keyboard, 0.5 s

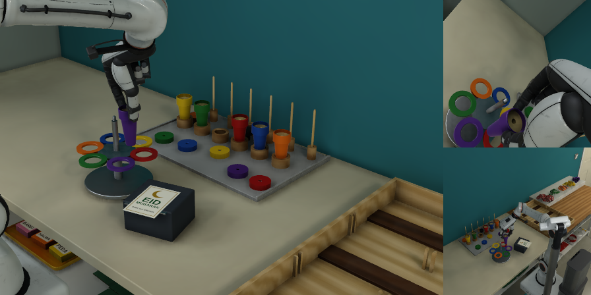R -212 560 1338, 8 99 9, -50 -4 86, 22, tips 22 37 176, 21 97 177, 9 64 89, -15 61 79, -31 60 72. Base. Camera 779, 0 44 90, 100 0 0

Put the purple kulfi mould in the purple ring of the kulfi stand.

> a18 f6 s20 q4 x15
